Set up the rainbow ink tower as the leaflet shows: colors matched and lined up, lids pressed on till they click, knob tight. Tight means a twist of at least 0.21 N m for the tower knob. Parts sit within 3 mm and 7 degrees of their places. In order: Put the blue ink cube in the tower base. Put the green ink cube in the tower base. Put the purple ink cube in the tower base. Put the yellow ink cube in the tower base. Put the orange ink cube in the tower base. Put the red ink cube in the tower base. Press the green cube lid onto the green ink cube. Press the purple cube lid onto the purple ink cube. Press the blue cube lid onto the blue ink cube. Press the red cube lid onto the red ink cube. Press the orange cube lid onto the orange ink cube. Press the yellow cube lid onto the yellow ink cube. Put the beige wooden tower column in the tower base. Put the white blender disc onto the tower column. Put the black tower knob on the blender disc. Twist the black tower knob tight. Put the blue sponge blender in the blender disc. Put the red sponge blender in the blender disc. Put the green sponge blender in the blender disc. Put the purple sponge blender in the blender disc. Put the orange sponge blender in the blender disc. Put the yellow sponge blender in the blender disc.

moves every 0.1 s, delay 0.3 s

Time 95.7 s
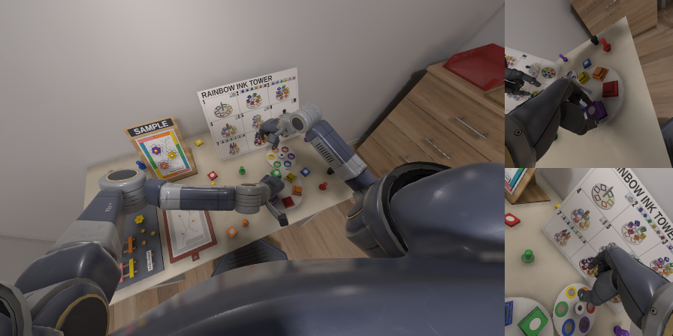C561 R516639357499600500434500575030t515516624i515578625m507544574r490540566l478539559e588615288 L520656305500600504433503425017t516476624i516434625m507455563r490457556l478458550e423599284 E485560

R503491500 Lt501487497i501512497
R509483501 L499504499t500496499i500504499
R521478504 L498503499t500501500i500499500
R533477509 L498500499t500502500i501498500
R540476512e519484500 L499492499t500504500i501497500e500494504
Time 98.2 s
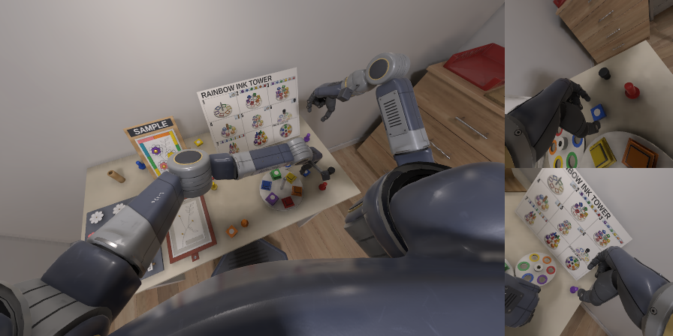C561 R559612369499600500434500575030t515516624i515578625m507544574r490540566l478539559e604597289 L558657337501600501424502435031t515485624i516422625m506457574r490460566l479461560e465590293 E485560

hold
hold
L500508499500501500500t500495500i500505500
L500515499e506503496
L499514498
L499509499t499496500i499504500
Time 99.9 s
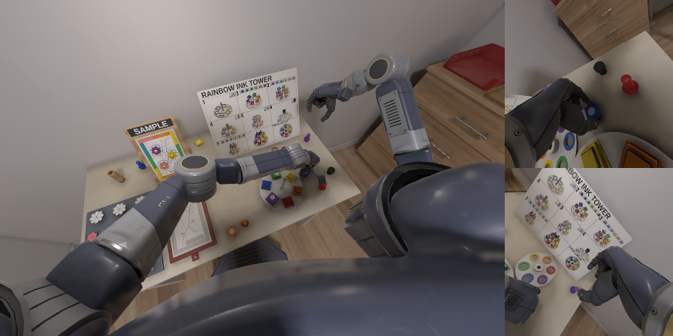C561 R559612370499600500434500575030t515516624i515578625m507544574r490540566l478539559e604597289 L559664338502600501423502436018t515478624i516434625m506457573r490460565l479461559e468592291 E485560

L486477495500493499500m500500497l501499498
L474473495500489500500m500500497r500500497l500500498
L466476495500485500500t502482495m500500497l500500498e468495508
L462482495500483500500m500500497r500499497l500500498e469497505
L460491492499483501500e470504500
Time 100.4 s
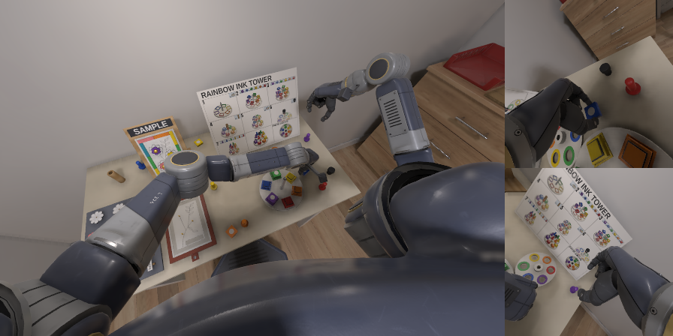C561 R558612369499600500434500575030t515516624i515578625m507544574r490540566l478539559e604597289 L554657336502600502429503430017t515477624i515435625m506457568r490460561l479460555e462591293 E485560

L460497487499483501500t502482496m500499497r500499498l500499498e471509496
L461500482500482501500e474512493
L463501478500482501500r499499498e477512492
L465501476499484500500e479512491
L467501476499486501500e480512490
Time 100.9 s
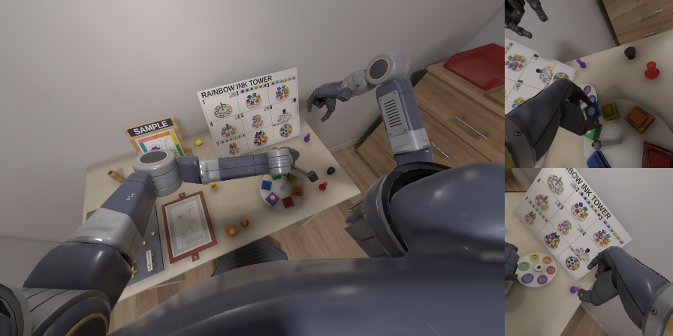C561 R559612369499600500434500575030t515516624i515578625m507544574r490540566l478539559e604597289 L534650332502600503454503411017t515477624i515435625m506456564r491459557l479459552e444592294 E485560

L471503479500488501500e484510490
L478505483500491501500
L487507490
L495508496499498501500
L499505498
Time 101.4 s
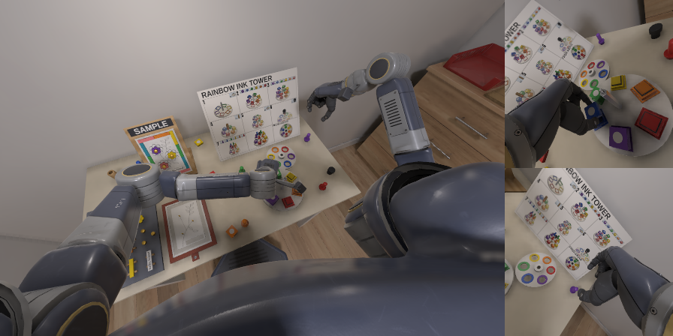C561 R559612370499600500434500575030t515516624i515578625m507544574r490540566l478539559e605597289 L517651320501600503479503402017t515477624i515435625m506456563r490458556l478459551e432599288 E485560

hold
L499500499
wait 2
L500503502500500501500
L501506504500499502500
L501507503500499502500
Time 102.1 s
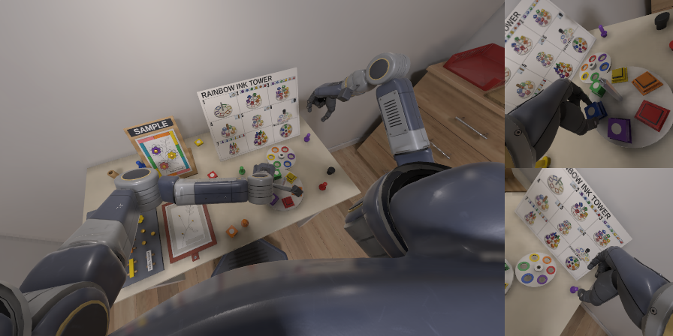C561 R559612370499600500434500575030t515516624i515578625m507544574r490540566l478539559e604597289 L515654318500600502482502402017t515477624i515435625m506456563r490458556l478459551e431601286 E485560

L500507500
L500504499
hold
hold
hold
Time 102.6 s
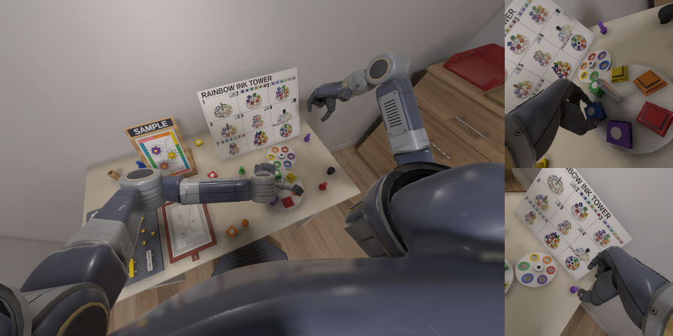C561 R559612370499600500434500575030t515516624i515578625m507544574r490540566l478539559e604597289 L515657320498600502483501401017t515477624i515435625m506456563r490458556l478459551e433601286 E485560

Lt501486497i502512497r500499500
Lt500495499i500504499
Lt500501500i500499500r500501500
L498499498t500502500i500498500r500501500
L497491498t500503500i500497500
L494483500500502500500t500504500i500496500e492491504
L481480505500506499500t500507500i500490500m500501505r500501504l500501502e475487502
L466483511500510499500t500504500m500501507l500502506e458486495
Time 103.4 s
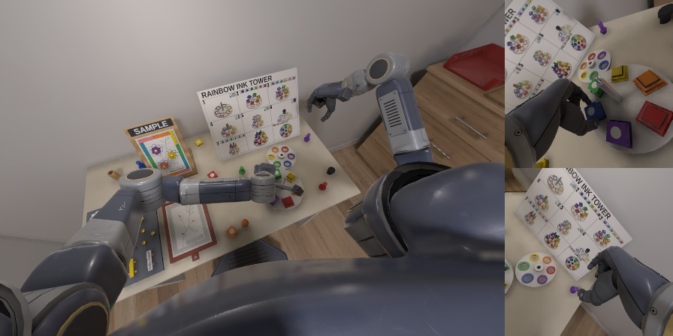C561 R559612370499600500434500575030t515516624i515578625m507544574r490540566l478539559e604597289 L515656320498600502483501401020t515479624i515432625m506456563r490459556l478459552e433601286 E485560

L456488516500514499500m500501507r500501507e449483488
L452493519500517500500m500500506l500501503e446480483
L451498517500518499500r500500504l501500502e448477479
L450501513500518499500m500499503r500500502l501500502e451473476
L447505507500519499500r500500502e458469476
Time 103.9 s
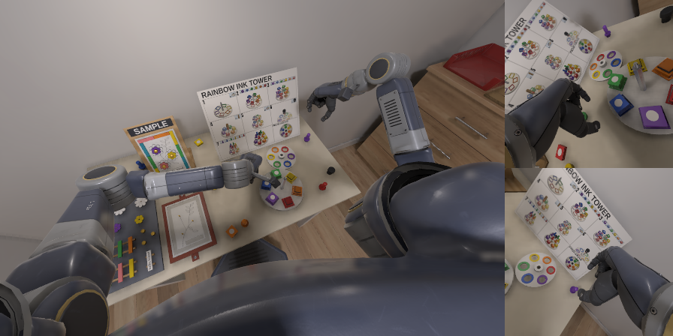C561 R559612370499600500434500575030t515516624i515578625m507544574r490540566l478539559e605597289 L500648325499600502466502406030t515485624i515422625m506457570r490460562l478461557e416595284 E485560

L446509503499518499500m500500501e463463478
L450510501500516499500l500500501
L456509500500514499500
L465510499500511500500
L474511499500507500500
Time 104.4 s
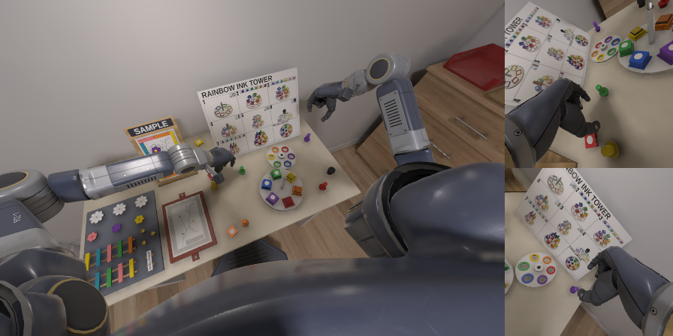C561 R559612370499600500434500575030t515516624i515578625m507544574r490540566l478539559e605597289 L471651330501600502436502423031t515485624i515422625m506456574r490460566l479461559e391579271 E485560

L485511498500505500500
L493509498e500506498
L498505499
hold
hold
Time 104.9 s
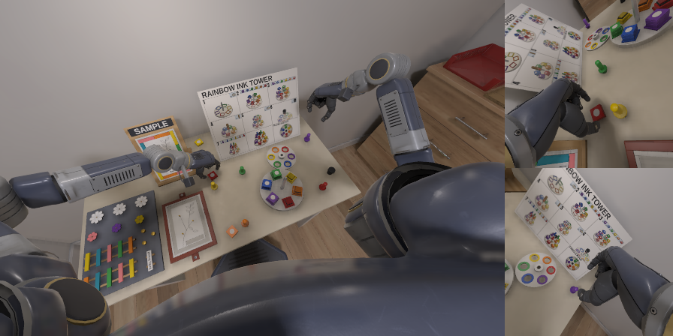C561 R559612370499600500434500575030t515516624i515578625m507544574r490540566l478539559e605597289 L457657330502600502425503434031t515485624i515422625m506457574r490460566l479461560e385572265 E485560

hold
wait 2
L501508500500499500500t500496500i500504500
L502516501t500495500i500505500
L502515501500499500500t500495500
L501509500t500496500i500505500
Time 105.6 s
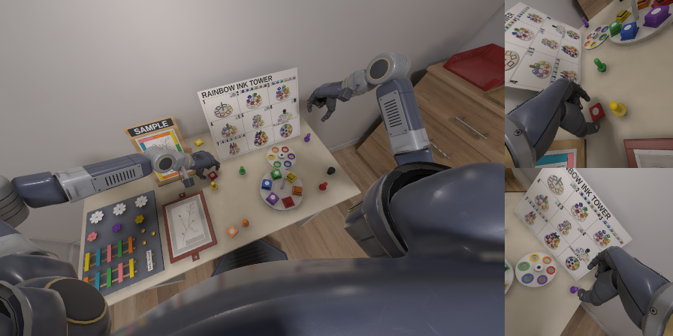C561 R559612370499600500434500575030t515516624i515578625m507544574r490540566l478539559e605597289 L457658330502600502425502434031t515485624i515422625m506457574r490460566l479461560e385572265 E485560

L500504499t500496500i500504500
Lt500496500i500504500
Lt500496500i500504500
L500501499t500495500i499504500
Lt500495500i499505500
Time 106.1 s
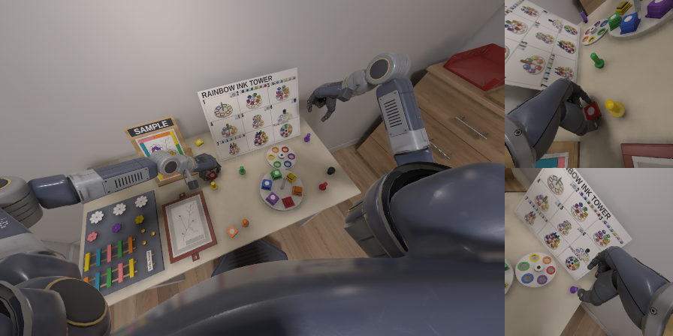C561 R559612370499600500434500575030t515516624i515578625m507544574r490540566l478539559e605597289 L457664331502600501426502433022t515480624i515429625m506457574r490460566l479461560e387576266 E485560

Lt500494500i500505500
Lt501495499i501503499
Lt501488497i502509497m500500498r500500498l500500498
Lt501481495i502515495m500500497r500500497l501500497
Lt501480495i502516495m500500497
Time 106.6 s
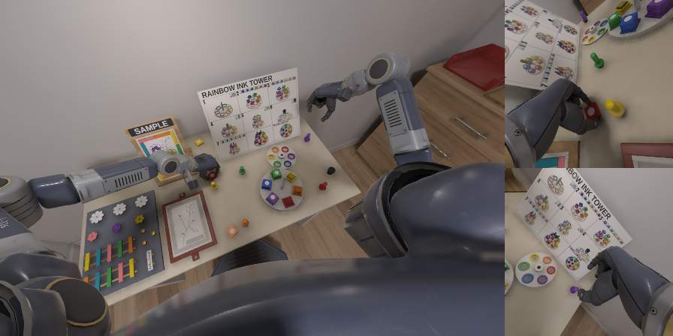C561 R559612370499600500434500575030t515516624i515578625m507544574r490540566l478539559e605597289 L457664331501600501426502433019t515479625i515433626m506457574r490460566l479461560e387576266 E485560

L500500499m500500497r500500497l501499497
L500493499m500500497r500500497
L502484499t502482496m500500497l500500498
L512475498500501499500m500500497r500500497l500500498e500481507
L523470495500503499500e504477513
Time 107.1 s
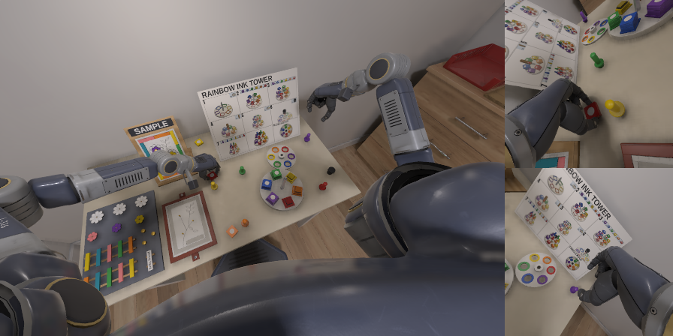C561 R559612370499600500434500575030t515516624i515578625m507544574r490540566l478539559e605597289 L457664331501600501426502433016t515477624i515434625m506457571r490460563l479461556e387576266 E485560

L534470491500505500500m500500497r500499497l500499498e508481516
L541473486500505500500
L543479482500506500500m500500497l500499498
L543485479500507500500m500499498r500499499
L545492475500507500500
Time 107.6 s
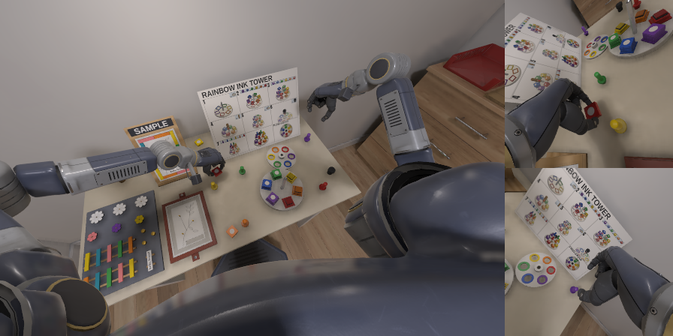C561 R559612370500600500434500575030t515516624i515578625m507544574r490540566l478539559e605597289 L467651329502600501423502436016t515477624i515434625m506456566r490460559l479460553e388567271 E485560

L546497471500507500500
L544502468500507499500m500499499r499499499l500499499e523517517
L542506467500507499500e526520516
L541510468501507500500e528523515
L542512469501507500500
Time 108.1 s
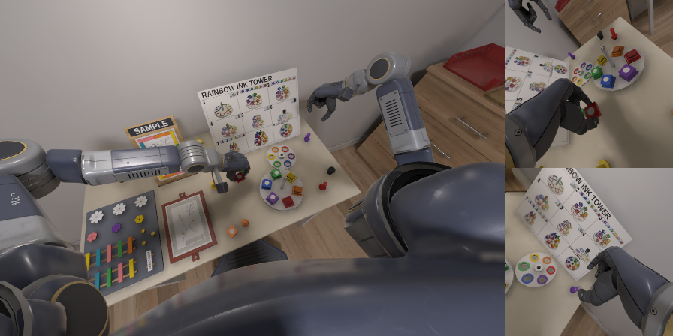C561 R559612370500600500434500575030t515516624i515578625m507544574r490540566l478539559e605597289 L491644318502600501416502446017t515477624i515434625m506456563r490459557l478459551e398568281 E485560

L544511471500507499500
L545508474500507499500
L544505482500506500500
L540503492500505500500e541504513
L531501503e532498510
